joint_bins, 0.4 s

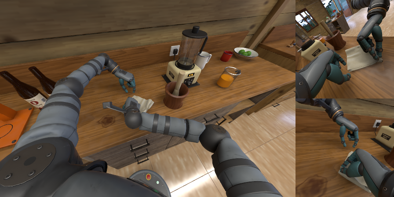R joints 67 -13 -96 90 -162 68 -67, 353 287 34, 0 53 -85, 98 19 11, 0, tips 15 38 126, 17 53 126, 6 45 63, -10 43 56, -22 42 51. L joints 73 53 -71 43 126 -93 -86, 469 320 55, -11 -21 -97, -24 96 -18, 19, tips 15 -23 125, 15 -71 125, 6 -43 74, -10 -40 66, -22 -39 59. Torso joints 732. Camera 125 37 490, 59 28 -76, 43 -90 0

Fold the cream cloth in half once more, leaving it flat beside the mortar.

149 131 151 115 167 109 89 0 128 128 128 128 128 128 128 128 128 128 128 128 128 128 128 128 128 128 127 128 128 128 49 128 128 128 128 128 128 128 128 128 128 128 128 128 128 128 128
